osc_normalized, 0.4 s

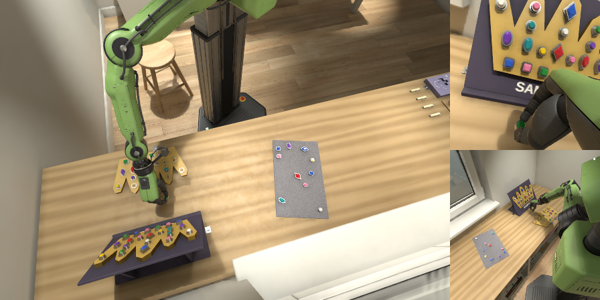R 292 -685 62, 20 14 -97, 69 -73 3, 3, tips 15 35 124, 16 61 125, 6 45 63, -10 43 56. Base. Camera 579 -661 882, -29 30 -91, 71 71 0

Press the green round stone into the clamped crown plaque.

[-0.336, -0.222, 0.006, 0.034, 0.072, -0.104, 1.00, 0.001, 0.007, -0.001, 0.000, 0.000, 0.000, 0.000, 0.000, 0.000, 0.000, 0.000, 0.000, 0.000, 0.000, 0.000]
